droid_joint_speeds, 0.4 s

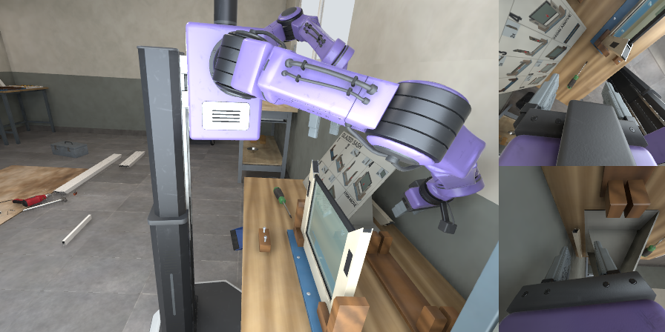R joints 75 51 78 80 -43 -49 -71, 575 -195 139, 17 61 -78, -98 5 -17, 46. L joints 126 9 68 110 -38 -78 44, 353 -44 332, 0 0 -100, -91 -41 0, 85. Torso joints 836. Base. Camera 6 -730 496, 16 92 -37, 99 -15 5

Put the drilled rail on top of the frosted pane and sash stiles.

[-0.26, -0.35, 0.16, -0.38, 0.14, 0.16, -0.21, 0.51, 0.00, 0.00, 0.00, 0.00, 0.00, 0.00, 0.00, 0.10, 0.000, 0.000, 0.000, 0.000]
